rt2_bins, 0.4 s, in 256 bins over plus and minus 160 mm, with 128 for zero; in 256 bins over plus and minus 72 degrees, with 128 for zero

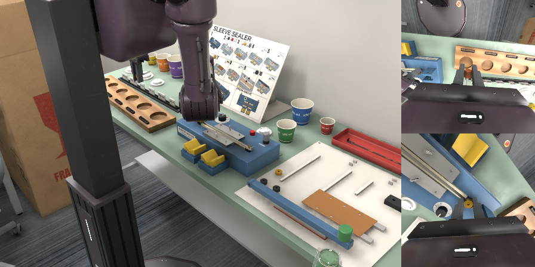R 336 72 82, 0 0 -100, -69 73 0, 21. L 248 295 198, 0 0 -100, 5 100 0, 17. Base. Camera -479 -870 779, 56 65 -52, 73 -68 -6

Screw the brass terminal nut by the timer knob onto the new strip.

0 128 128 128 128 128 127 173 128 128 128 128 128 128 255 128 128 128
